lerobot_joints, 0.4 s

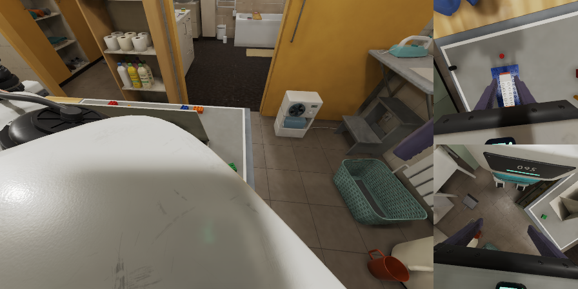R joints 121 14 -66 94 -55 115 -85, 304 -31 392, 0 0 -100, 1 100 0, 128. L joints 64 134 -109 59 127 -70 -132, -129 761 80, 0 0 -100, 72 70 0, 48. Torso joints 405. Base. Head 54 49. Camera 115 64 492, 38 54 -75, 81 -58 0
{"right_j1.pos": 120.6, "right_j2.pos": 14.2, "right_j3.pos": -66.1, "right_j4.pos": 94.0, "right_j5.pos": -54.5, "right_j6.pos": 115.0, "right_j7.pos": -85.1, "right_grip.pos": 100, "left_j1.pos": 64.1, "left_j2.pos": 134.3, "left_j3.pos": -109.2, "left_j4.pos": 59.0, "left_j5.pos": 127.3, "left_j6.pos": -69.7, "left_j7.pos": -131.5, "left_grip.pos": 37, "t1.pos": 405.3, "forward.pos": 0.0, "left.pos": 0.0, "turn_left.pos": 0.0, "pan.pos": 54.5, "tilt.pos": 48.7}

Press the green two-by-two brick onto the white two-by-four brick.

{"right_j1.pos": 120.7, "right_j2.pos": 14.1, "right_j3.pos": -66.1, "right_j4.pos": 93.7, "right_j5.pos": -54.5, "right_j6.pos": 115.2, "right_j7.pos": -85.2, "right_grip.pos": 100, "left_j1.pos": 57.2, "left_j2.pos": 133.2, "left_j3.pos": -101.5, "left_j4.pos": 56.2, "left_j5.pos": 129.8, "left_j6.pos": -75.4, "left_j7.pos": -130.7, "left_grip.pos": 37, "t1.pos": 403.8, "forward.pos": 0.0, "left.pos": 0.0, "turn_left.pos": 0.0, "pan.pos": 54.3, "tilt.pos": 48.7}
